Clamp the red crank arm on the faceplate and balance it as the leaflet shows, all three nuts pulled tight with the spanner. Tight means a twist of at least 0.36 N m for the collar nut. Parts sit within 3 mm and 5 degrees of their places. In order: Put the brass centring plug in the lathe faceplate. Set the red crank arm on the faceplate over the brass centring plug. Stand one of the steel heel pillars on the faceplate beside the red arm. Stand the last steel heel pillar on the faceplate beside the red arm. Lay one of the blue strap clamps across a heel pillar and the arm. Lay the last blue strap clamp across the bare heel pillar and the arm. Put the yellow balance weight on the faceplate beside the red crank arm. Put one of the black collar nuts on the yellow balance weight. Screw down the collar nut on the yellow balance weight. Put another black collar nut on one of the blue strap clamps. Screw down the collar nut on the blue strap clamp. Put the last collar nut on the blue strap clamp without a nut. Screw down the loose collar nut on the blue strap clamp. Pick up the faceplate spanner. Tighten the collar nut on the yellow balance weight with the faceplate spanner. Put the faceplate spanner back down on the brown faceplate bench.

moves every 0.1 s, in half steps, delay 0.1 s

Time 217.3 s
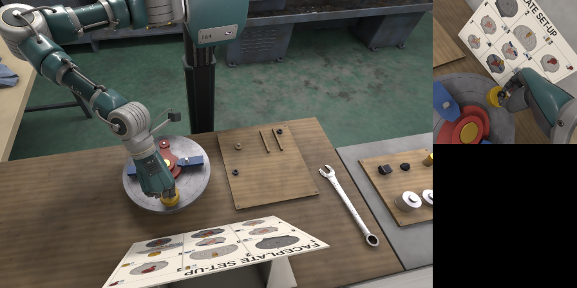C555 R467657320500600501541500409004t516533624i516561625m507545562r490543556l478542551e390584383

R501502502500594500500
R501502502500602500500e563494443
R502502500500606502500
R502502500501606502500e582496439
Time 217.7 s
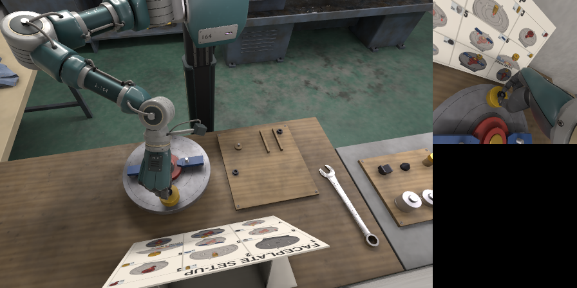C555 R467657320501600500482500402004t516533624i516561625m507545562r490543556l478542551e398584375

R501502502501606502500
R501500502501606502500
R501502502501606502500e573514461
R501500502501558502500t502505499i501496499
